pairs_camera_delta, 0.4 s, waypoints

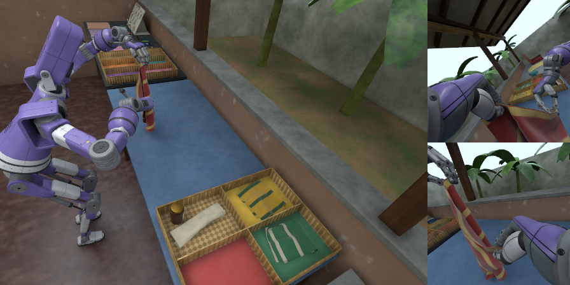R -391 -207 1294, -44 7 90, 83 -35 43, 0, tips 15 40 124, 22 53 126, 5 53 124, -13 48 122. L -389 -436 1298, 35 87 34, -73 3 68, 0, tips 15 -43 122, 21 -57 125, 4 -55 124, -13 -51 122. Base. Camera 1025, 11 -74 -66

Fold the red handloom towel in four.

R: position x=+20 y=-2 z=-27 rotation rx=-6.9 ry=+8.1 rz=-4.4 thumb thumb_x=+2 thumb_y=+14 thumb_z=-5 index index_x=-2 index_y=-12 index_z=-5 middle middle_x=+0 middle_y=-3 middle_z=-1 ring ring_x=+0 ring_y=+0 ring_z=+0 | L: position x=-1 y=+3 z=+6 rotation rx=+1.5 ry=-9.0 rz=-7.7 thumb thumb_x=+2 thumb_y=-10 thumb_z=-5 index index_x=+0 index_y=+9 index_z=-3 middle middle_x=-1 middle_y=+3 middle_z=-1 ring ring_x=+0 ring_y=+0 ring_z=+0 | base forward=+0 left=+0 turn_left=+0.0
